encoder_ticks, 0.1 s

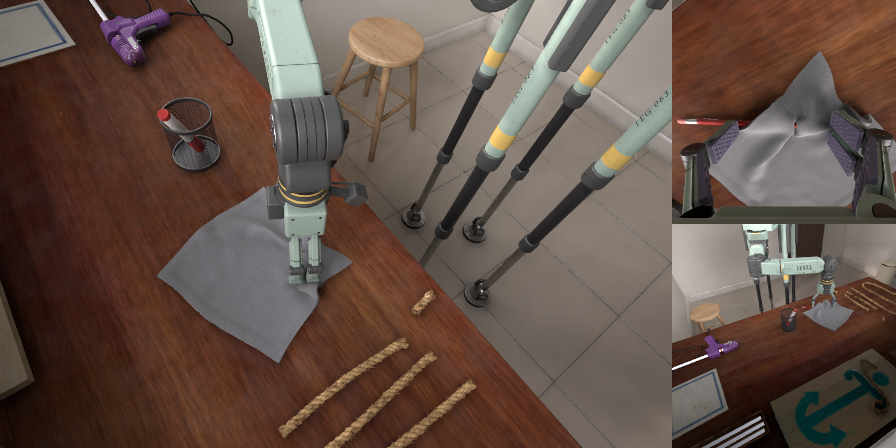R joints -17 93 -91 95 -87 89 -86, 460 486 766, 0 0 -100, -30 95 0, 104. Torso joints 580. Camera 409 791 1312, 0 -54 -84, -98 -16 10
1853,3103,1016,3123,1054,3065,1073,104,580

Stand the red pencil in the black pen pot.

1849,3101,1014,3120,1052,3063,1073,105,580
